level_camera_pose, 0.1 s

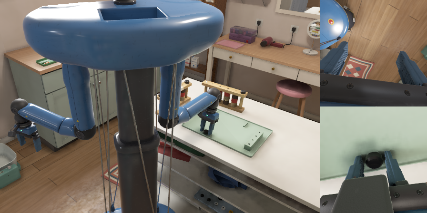R 276 948 1306, -9 99 -9, 73 0 -68, 43. L -624 904 1103, 0 100 0, -90 0 43, 94. Base. Camera 1768, 1 52 86, 100 -2 0
R569737576491599491573500432043 L344726526500600500410500543094 B500500500

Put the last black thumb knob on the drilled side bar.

R569737576491599491573500432000
